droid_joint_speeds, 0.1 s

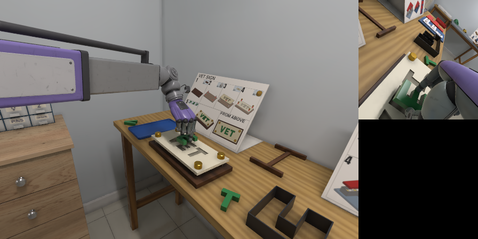R joints -22 83 231 -33 -98 115, 715 156 90, 1 0 -100, -5 -100 0, 14, tips 15 22 122, 15 69 123, 7 33 70, -8 29 64, -17 31 57. Torso joints 701. Base. Camera 306 -305 391, 59 73 -36, 78 -62 2

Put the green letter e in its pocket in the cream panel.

[0.00, -0.06, 0.003, 0.00, 0.05, 0.03, 1.00, 0.000, 0.000, 0.000, 0.000, 0.000, 0.000, 0.000, 0.000, 0.000, 0.000, 0.000, 0.000, 0.000, 0.000, 0.000, 0.000, 0.000, 0.000, 0.00]
